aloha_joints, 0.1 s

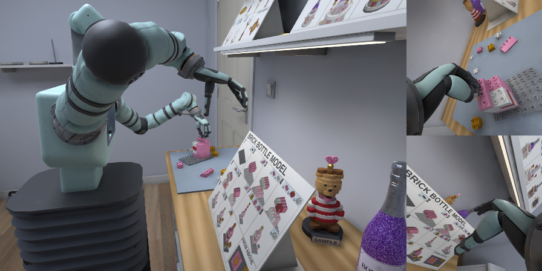R joints 121 86 -81 135 -148 123 -141, 411 -268 383, 16 -27 -95, 93 -27 24, 81, tips 13 -10 103, 18 89 104, 3 89 105. L joints 24 48 6 102 105 -106 4, 476 338 124, 1 0 -100, -68 73 -1, 0, tips 13 -35 102, 17 -43 102, 4 -48 104. Torso joints 273. Base. Camera 228 -882 504, 19 94 -29, 98 -20 -2
[0.420, 0.833, 0.109, 1.773, 1.828, -1.845, 0.069, 0.00, 0.013, -0.035, 0.102, 0.017, -0.043, 0.102, 0.004, -0.048, 0.104, 2.112, 1.509, -1.415, 2.353, -2.584, 2.147, -2.454, 1.00, 0.013, -0.010, 0.103, 0.018, 0.089, 0.104, 0.003, 0.089, 0.105, 0.273, 0.000, 0.000, 0.000]

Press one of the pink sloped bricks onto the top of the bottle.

[0.407, 0.818, 0.108, 1.756, 1.808, -1.841, 0.042, 0.15, 0.013, -0.028, 0.104, 0.018, -0.055, 0.107, 0.004, -0.050, 0.105, 2.115, 1.500, -1.417, 2.346, -2.586, 2.151, -2.456, 1.00, 0.013, -0.010, 0.103, 0.018, 0.089, 0.104, 0.003, 0.089, 0.105, 0.273, 0.000, 0.000, 0.000]
